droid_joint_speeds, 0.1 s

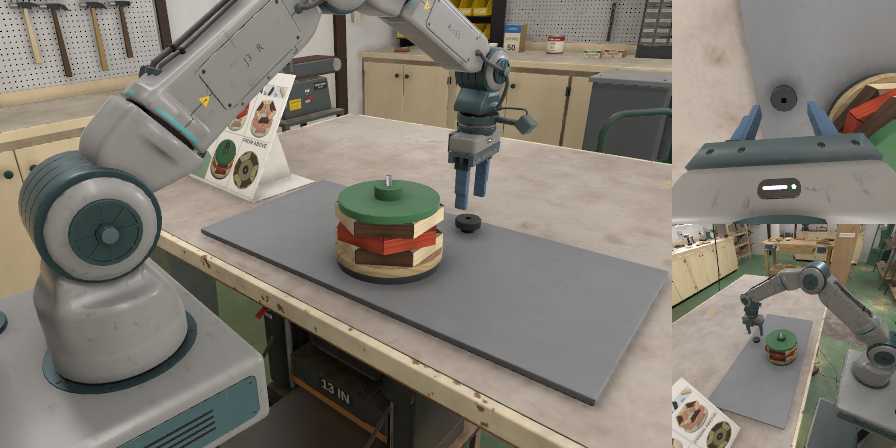R joints 3 48 1 73 -1 59 -103, 687 -19 83, -1 1 -100, -98 -19 1, 66. Torso joints 601. Base. Camera -54 -531 426, 58 70 -41, 76 -65 -4

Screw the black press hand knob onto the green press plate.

[0.04, 0.02, 0.09, 0.03, -0.08, -0.05, -0.29, 0.40, 0.000, 0.000, 0.000, 0.00]
